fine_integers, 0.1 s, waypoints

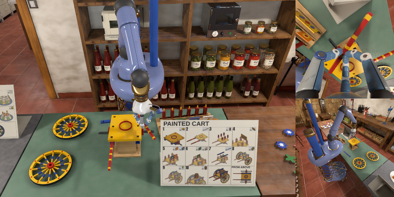R 501 76 203, 1 3 -100, 43 -90 -2, 5, tips 0 -14 146, 5 7 143, -5 7 144. Base. Camera 1284 89 937, -80 1 -60, 3 100 -2
50087,7615,20305,-30372,-6877,-260,474,0,-1435,14596,490,675,14350,-504,675,14413,0,0,0

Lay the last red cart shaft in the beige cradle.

55435,6247,20380,-30751,-4601,-387,2305,0,1294,12876,-1966,-1160,12098,2050,-1166,11956,-35,38,-4
